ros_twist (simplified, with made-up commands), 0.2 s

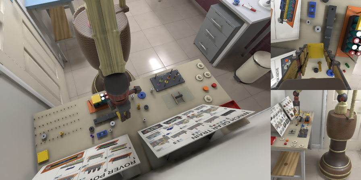R 594 -209 114, 1 0 -100, -100 5 -1, 45. Base. Camera 812 -298 774, -38 29 -88, 57 82 2

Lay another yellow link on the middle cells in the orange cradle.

twist: {linear: {x: -0.233, y: -0.035, z: 0.008}, angular: {x: -0.01, y: 0.02, z: -0.22}}
gripper: {position: 0.035}
cmd_vel: {linear: {x: 0.000, y: 0.000}, angular: {z: 0.00}}
